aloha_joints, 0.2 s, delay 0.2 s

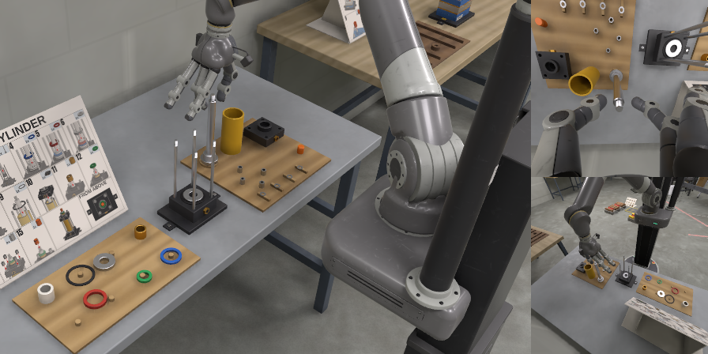R joints 35 49 35 79 -45 72 -108, 689 -137 207, 0 6 -100, 0 100 6, 42, tips 0 -34 176, 30 116 165, 0 31 178, -30 124 157. Torso joints 830. Base. Camera -253 967 1101, 44 -65 -62, -78 -62 10
[0.615, 0.847, 0.606, 1.377, -0.791, 1.264, -1.879, 0.27, 0.000, -0.034, 0.176, 0.030, 0.116, 0.165, 0.000, 0.031, 0.178, -0.030, 0.124, 0.157, 0.830, 0.000, 0.000, 0.000]

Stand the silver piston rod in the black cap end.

[0.611, 0.873, 0.598, 1.387, -0.791, 1.219, -1.857, 0.28, 0.000, -0.033, 0.175, 0.030, 0.122, 0.159, 0.000, 0.031, 0.178, -0.030, 0.125, 0.157, 0.830, 0.000, 0.000, 0.000]
